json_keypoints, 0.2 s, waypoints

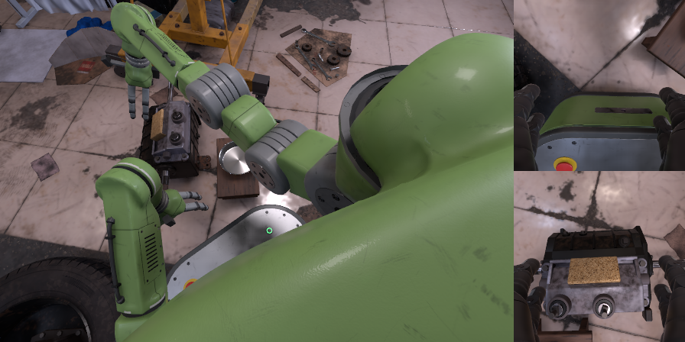R 723 -36 339, 19 31 -93, 86 -52 0, 126, tips 18 -74 147, 18 74 147, -18 74 147, -18 -74 147. L 312 61 306, 0 0 -100, 0 -100 0, 126, tips 18 74 147, 18 -74 147, -18 -74 147, -18 74 147. Camera 80 -35 911, 33 -24 -91, -59 -81 0
{"right": {"points": [700.8, -72.6, 450.7, 660.6, 2.1, 338.8, 785.6, -73.4, 338.7], "thumb": [18.4, -73.9, 146.7], "index": [18.4, 73.8, 146.7], "middle": [-18.4, 73.8, 146.7], "ring": [-18.4, -73.7, 146.7]}, "left": {"points": [311.8, 61.2, 425.9, 311.6, -11.9, 305.9, 311.6, 134.2, 305.8], "thumb": [18.4, 74.0, 146.6], "index": [18.4, -74.0, 146.6], "middle": [-18.4, -74.0, 146.6], "ring": [-18.4, 74.1, 146.5]}}

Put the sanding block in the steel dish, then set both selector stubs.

{"right": {"points": [700.5, -72.7, 430.3, 660.3, 2.1, 318.4, 785.3, -73.5, 318.3], "thumb": [18.4, -73.8, 146.7], "index": [18.4, 73.6, 146.7], "middle": [-18.4, 73.6, 146.7], "ring": [-18.4, -73.6, 146.7]}, "left": {"points": [311.6, 60.3, 405.5, 311.5, -12.7, 285.5, 311.5, 133.4, 285.5]}}
